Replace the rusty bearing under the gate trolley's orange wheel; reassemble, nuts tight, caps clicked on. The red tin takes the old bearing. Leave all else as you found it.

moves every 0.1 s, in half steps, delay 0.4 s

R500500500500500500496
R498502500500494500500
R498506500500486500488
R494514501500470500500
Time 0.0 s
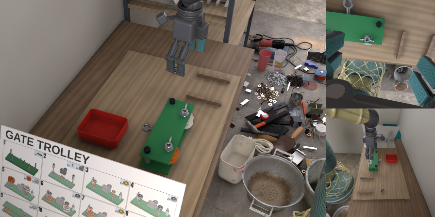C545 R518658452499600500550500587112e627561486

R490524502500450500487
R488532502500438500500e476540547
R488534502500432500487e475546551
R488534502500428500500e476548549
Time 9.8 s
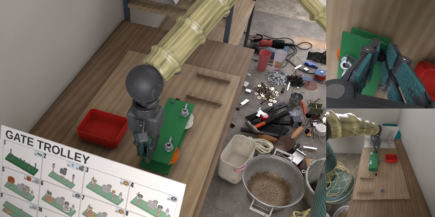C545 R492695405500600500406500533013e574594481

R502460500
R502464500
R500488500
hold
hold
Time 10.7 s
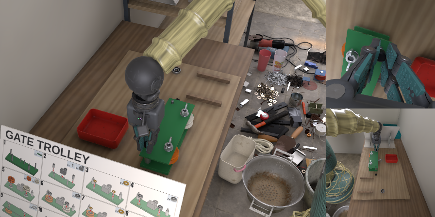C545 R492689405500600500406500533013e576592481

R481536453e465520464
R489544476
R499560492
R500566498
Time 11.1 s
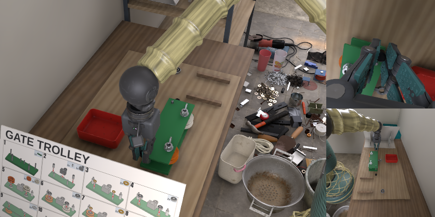C545 R489692397500600500406500533013e572593476

R502554498e484524501
R502534500
R500514502
hold
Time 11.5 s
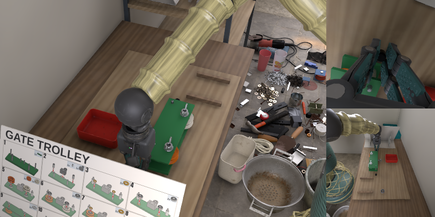C545 R486703392500600500406500533013e566598470

hold
R500500500500500500512
hold
hold
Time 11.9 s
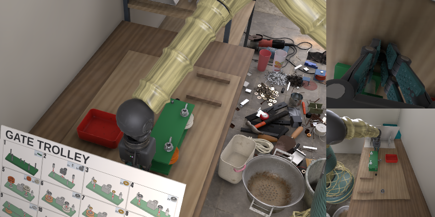C545 R487709392500600500406500533013e563601470

hold
hold
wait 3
R500494500
R500484500
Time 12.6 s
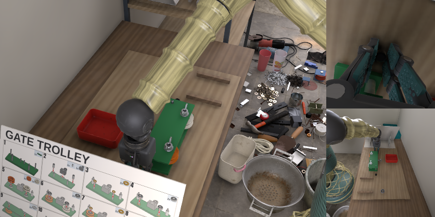C545 R487710392500600500406500533025e563601470

R500462500
R502438502500500500503
R512424508500500500505e529468515
R524420518e540466527
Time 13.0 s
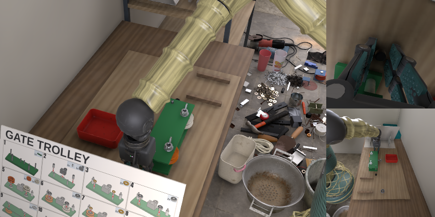C545 R487709392500600500406500533025e563601470

R537426534500500500504e552462537
R553442545e560464548
R562464550e561472554
R562486552500500498503
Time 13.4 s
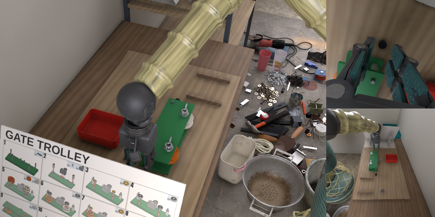C545 R489693394500600500406500533030e570594473

R551498544
R534502528
R519504515
hold
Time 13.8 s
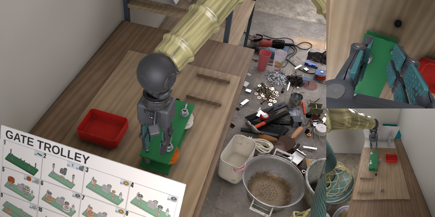C545 R500684403499600500406499533037e580588481

hold
hold
R500506498500500500495
R500514498500500500486
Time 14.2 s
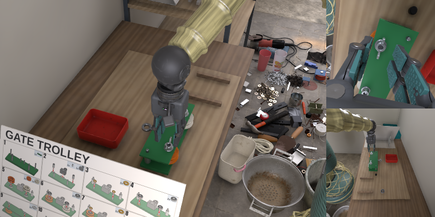C545 R507685408500600500406500533037e587586487

R500522498
R500524498e490510502
R502522500e491510504
R502518500e492508501
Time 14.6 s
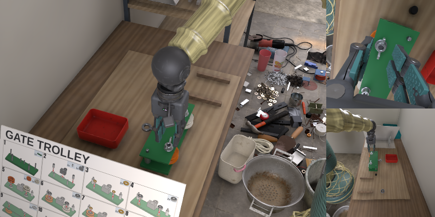C545 R506686408500600500406500533023e587586487

hold
hold
R500500500500500500477
hold
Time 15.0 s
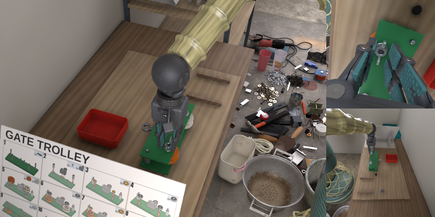C545 R507691408500600500406500533023e585588488

hold
hold
hold
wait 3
R502500500500492500500
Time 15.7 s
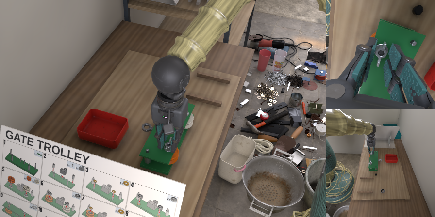C545 R507691408500600500406500533023e585588488

R502500498500454500500
R500500498500420500500e488542533
R500500500500440500500
R502500500500476500500
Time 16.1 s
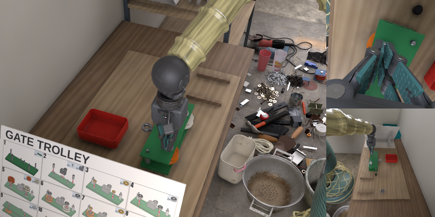C545 R506691408500600500406500533003e585589488

hold
hold
R502500498500500500540
R502500498500500500540
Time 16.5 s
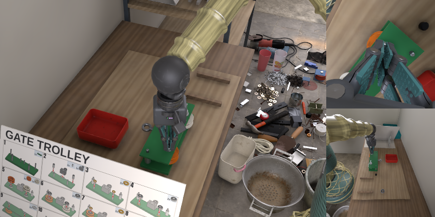C545 R506691408500600500400500494003e583594492

R500500500500500500540
R500498500500500500526
hold
hold
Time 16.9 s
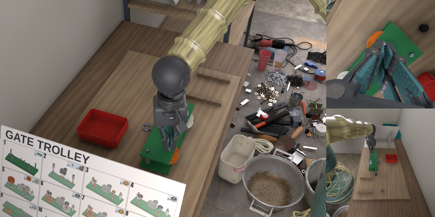C545 R507691408500600500400500493013e583594492

R497500505
R488502533500504500500
R476504557500508500500
R463504556500510500500e502518522
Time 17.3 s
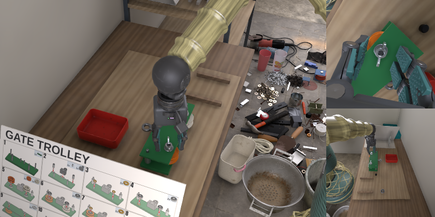C545 R507691408500600500400500493050e583594492

R453502531500510500500
R448500493500510500500
R450498462500510500500
R472500436502510500500e460498448
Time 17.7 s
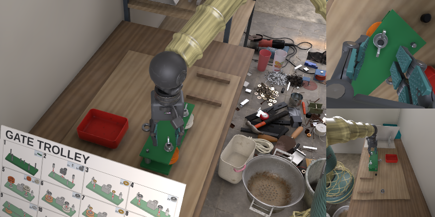C545 R503692416500600500400500497050e585596496

R496500421502510502500
R516498422500510502500
R529498436498510500500
R543498470498510500500e513482494
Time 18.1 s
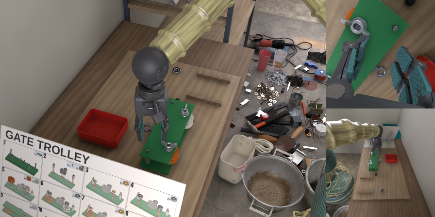C545 R493692414501600500400501504050e577598488

R554500506500510500500e530482521
R550498538500510500500e540486539
R535498559500510500500
R516500576500510498500
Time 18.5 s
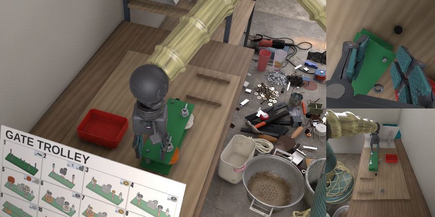C545 R497692399500600500401500511049e576593481

R501498583500510498500
R482498568500510500500e519514535
R464500545500510500500
R447502510500510500500
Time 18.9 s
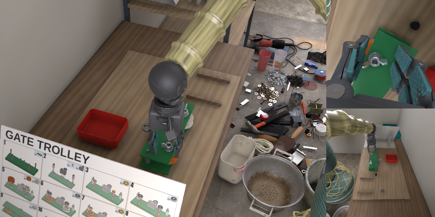C545 R506692408499600500402499519049e585591490

R441500476502510500500
R457500443502510500500e453502446
R478498425502510502500e461496444
R496498421500510502500
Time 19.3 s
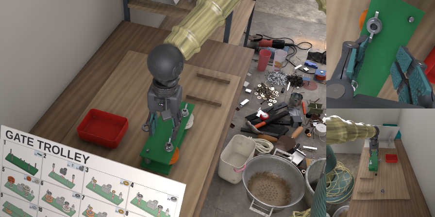C545 R502691420500600499403500525050e587593495

R510498431500510500500
R533500459500510500500
R553500492498510500500
R559498524498510500500e541480533
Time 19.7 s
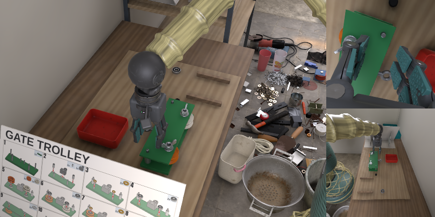C545 R493691408500600500406500533050e577593482

R549498548500510500500e545486547
R535500569500510500500e546494553
R523500581500510498500e547498554
R501498573500510498500e530506541
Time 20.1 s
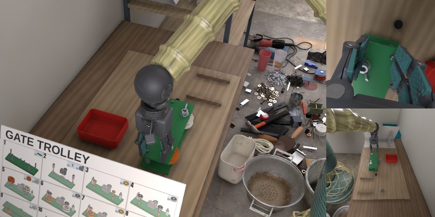C545 R501691402500600500408500540049e581588482

R477500553502508500500
R451500521502508500500
R437500491500510500500
R443500458500510500500e453510456
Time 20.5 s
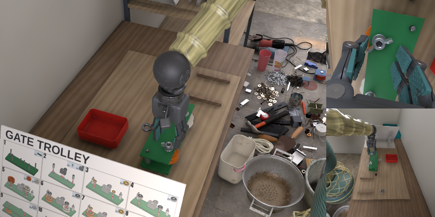C545 R507691415499600500411500546050e589587490

R459500434502510500500e453504444
R476498425502510502500e461496440
R493498428500510502500
R522498451498510502500
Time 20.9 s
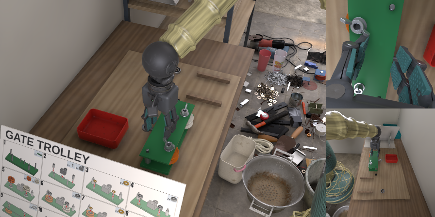C545 R497691420500600499415500553050e583590488

R551500478498510500500
R563498509500510500500
R559498534500510500500e545480536
R551498558500510500500e550488552
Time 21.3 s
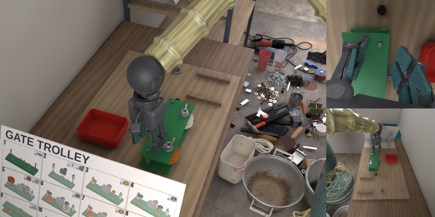C545 R493691405500600500419500559049e578588477

R542500574500510498500
R519500570500510498500
R492500554500510498500
R459500532500510500500
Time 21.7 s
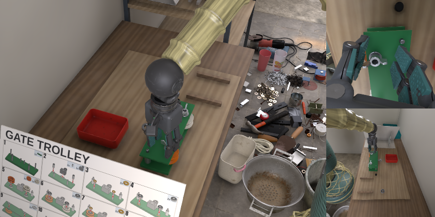C545 R505691408499600500424499565049e588583484

R439498509500510500500e467518486
R434498475502510500500e453516464
R444500447502510500500e447510447
R457500433502510502500e453502442
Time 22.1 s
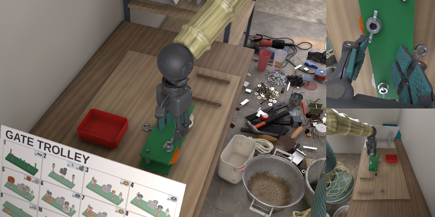C545 R507691422500600499429500571050e592583490

R476500433500510502500e466496445
R509500448500510500500e489486463
R543498466500510500500
R564498492498510502500
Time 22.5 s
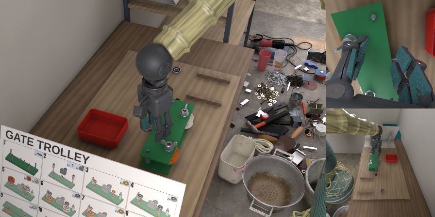C545 R495691415500600500435500576050e582586480

R568498518498510500500
R565498543500510498500e552480541
R560498558500510500500
R538498552500508500500
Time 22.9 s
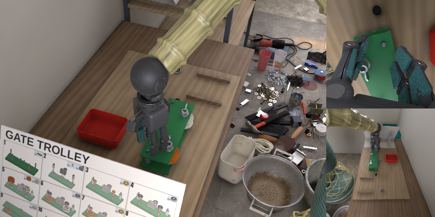C545 R497691406500600501440500580049e581583475

R516498534500508498500
R502502498
R495500464
R476498449e467502465
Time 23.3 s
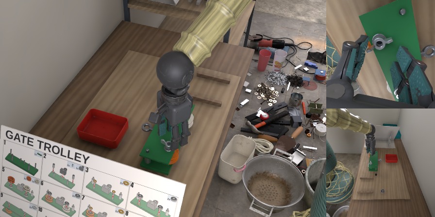C545 R512690415499600500447499585050e595577484

R459500455e459510467
R469502475e474510478
Re493504493
hold
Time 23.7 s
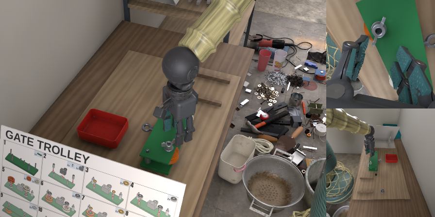C545 R512690413500600500449500586050e592577480

R500500500
R498502500
hold
R500500500500502502495
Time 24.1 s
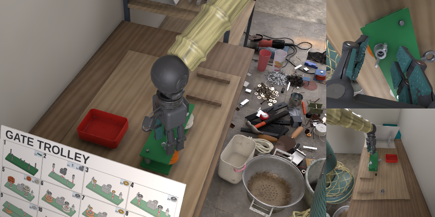C545 R507691408501600500449500586050e588578477

R500504500500504500500
R500506498500506500489
R500508500500508500500
R502508500500508500495
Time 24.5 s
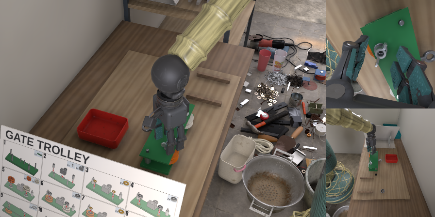C545 R507691408500600500449500586050e588578477

R502508500500508500500
hold
R500502500500502500500
R500500500500500500469
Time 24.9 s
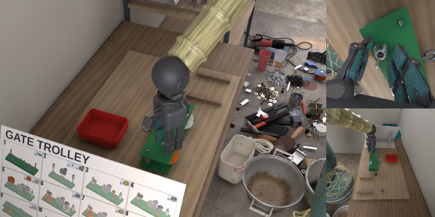C545 R506692408500600500454500589033e588578476

hold
hold
hold
hold
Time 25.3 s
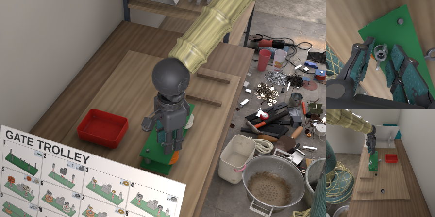C545 R507693408500600500456500590028e588577475

hold
R502498500500454500500e491524530
R502498500500408500500
R502496500500392500500e483558562
R502496500500390500500
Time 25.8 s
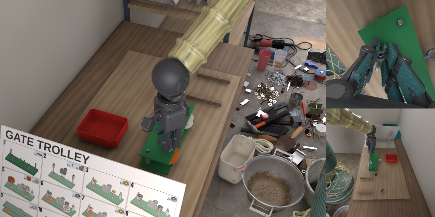C545 R506693408500600500456500590015e588577475

R502494500498388498500
R500494500498396498500e486556545
R500500500500436500500
R500500500500478500500
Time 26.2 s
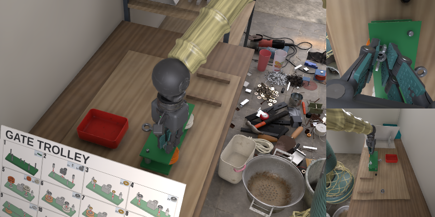C545 R506693408499600501411499546015e584588487

hold
R500500498
hold
hold
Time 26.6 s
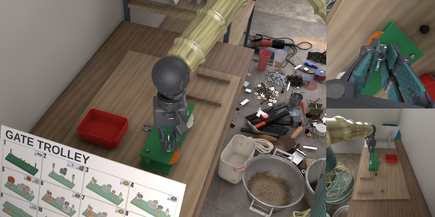C545 R506692408500600500401500488015e583595493

R502490498
R504482497
R519484492500504500500
R538492485500506500500e514486501
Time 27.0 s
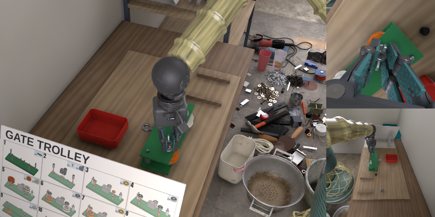C545 R506692408500600500401500488015e583596493

R557508477500508500500e514486501
R568528473500512500500e511484496
R566550474500514498500e500490490
R555564478500514498500e490498488
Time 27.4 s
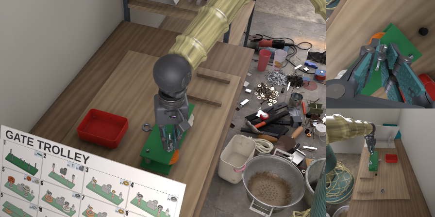C545 R508690407500600500401500489015e584594493

R534566486500512500500e483506487
R517558493500508500500e480512489
R506540497
R502524500
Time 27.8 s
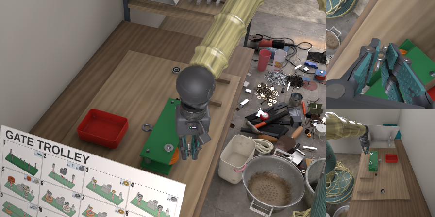C545 R523697401500600500400500498015e585590491

R502512500
hold
R500500500
hold
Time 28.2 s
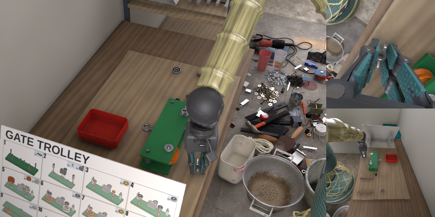C545 R526708400500600500400500503015e582593489

R500500500500502500512
hold
hold
hold
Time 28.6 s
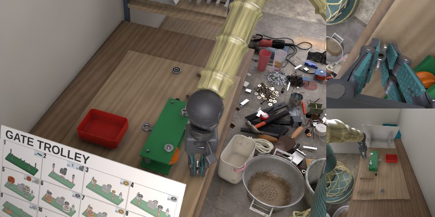C545 R527709400500600500400500503015e582593489

R500498500
R500488500
R500474500
R497452507500504500500e523486512
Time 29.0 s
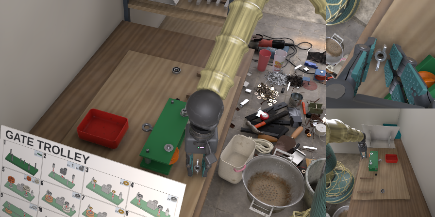C545 R527709400500600500400500504027e582592489

R495436517500508500504e536482520
R491432542500512500500e548480530
R487440563500516500504e554486539
R482452579500518500500e553494545
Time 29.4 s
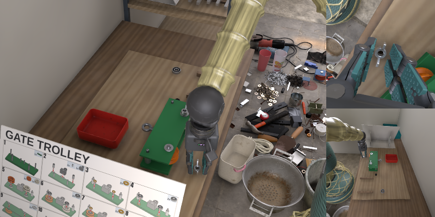C545 R526704401500600500400500505027e585590490

R481466585500516498500e549502544
R480474589502516498500e546504542
R482480589502516500504e544506541
R483484584500516500500e539508536
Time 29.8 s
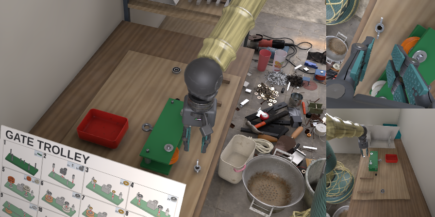C545 R524691413499600500401500516033e596587498

R484488576502514500500e532508531
R488494555502510500500
R492498532502506500500
R496500513
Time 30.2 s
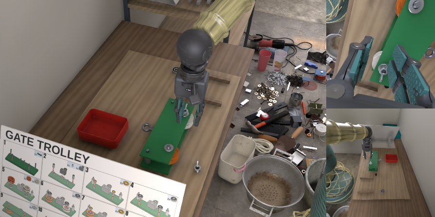C545 R520686430500600499404500526037e603589505

hold
R500498500500500502500
hold
hold
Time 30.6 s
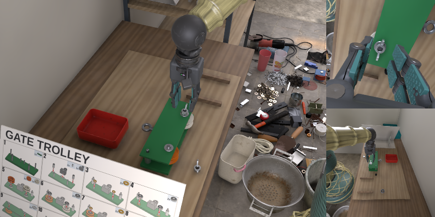C545 R518685441501600500406501533037e608590510

R502508498500500500496
R502514500500502500487
R504520499
R504522499
